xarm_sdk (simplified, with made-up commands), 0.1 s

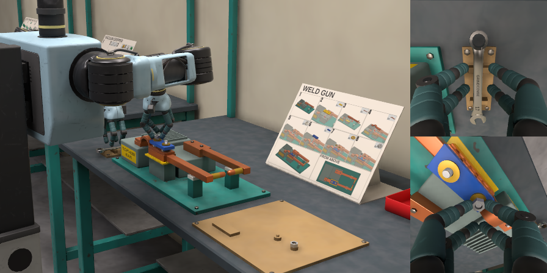R 449 146 131, 12 12 -99, -70 72 1, 13, tips 18 -15 131, 19 15 130, -19 8 128, -19 -8 128. L 449 427 40, 0 0 -100, 11 99 0, 27, tips 19 22 131, 19 -22 131, -19 -22 131, -19 22 131. Base. Camera -527 -1288 611, 61 75 -27, 78 -63 1
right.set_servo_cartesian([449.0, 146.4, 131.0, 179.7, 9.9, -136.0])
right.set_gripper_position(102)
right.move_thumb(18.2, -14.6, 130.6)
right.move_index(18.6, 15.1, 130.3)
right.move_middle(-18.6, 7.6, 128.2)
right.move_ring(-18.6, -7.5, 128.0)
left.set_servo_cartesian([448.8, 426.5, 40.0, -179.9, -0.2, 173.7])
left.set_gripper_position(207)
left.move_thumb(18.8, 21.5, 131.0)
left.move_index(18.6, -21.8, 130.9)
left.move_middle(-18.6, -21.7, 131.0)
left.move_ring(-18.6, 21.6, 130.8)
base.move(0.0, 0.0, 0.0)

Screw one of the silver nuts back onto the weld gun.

right.set_servo_cartesian([453.5, 138.5, 130.9, 179.8, 9.8, -167.7])
right.set_gripper_position(0)
right.move_thumb(18.3, -9.5, 128.8)
right.move_index(18.6, 6.2, 126.9)
right.move_middle(-18.6, 8.3, 128.0)
right.move_ring(-18.6, -8.5, 127.9)
left.set_servo_cartesian([448.6, 426.7, 40.1, -179.9, -0.2, 173.6])
left.set_gripper_position(209)
left.move_thumb(18.8, 21.8, 131.1)
left.move_index(18.6, -22.5, 131.4)
left.move_middle(-18.6, -22.3, 131.4)
left.move_ring(-18.6, 22.2, 131.6)
base.move(0.1, -0.2, 0.0)
